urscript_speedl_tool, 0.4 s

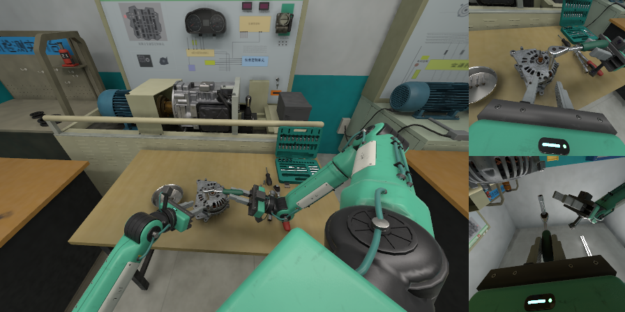R -6 521 440, -94 -32 10, -13 7 -99, 21. L -144 555 404, 46 53 71, 84 0 -54, 36. Camera 735, 0 62 79, 100 0 0

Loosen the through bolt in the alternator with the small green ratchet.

speedl(in_tool([0.020, 0.008, -0.002, -0.08, -0.07, 0.14]), a=5) # right
rq_move(255) # right
speedl(in_tool([0.000, 0.000, 0.000, 0.00, 0.00, 0.00]), a=5) # left
rq_move(172) # left
